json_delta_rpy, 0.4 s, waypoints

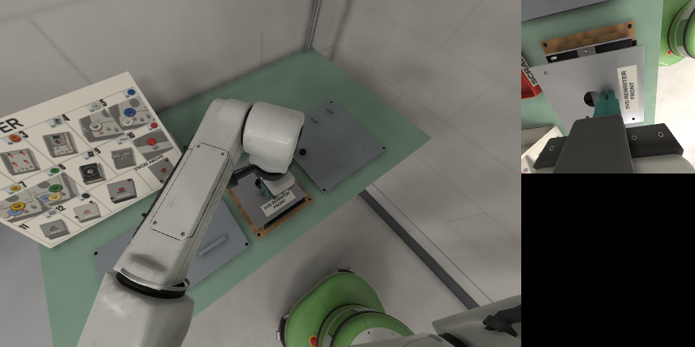R 623 46 96, 0 0 -100, -100 1 0, 3. Base. Head -34 64. Camera 493 160 541, 36 -25 -90, -57 -82 0

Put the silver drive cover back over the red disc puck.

{"arm": {"position": {"x": -1.6, "y": -15.4, "z": -19.8}, "rotation": {"roll": -0.2, "pitch": 0.1, "yaw": -0.1}, "grip": 0.00}, "base": {"forward": 0.3, "left": 0.1, "turn_left": 0.0}}
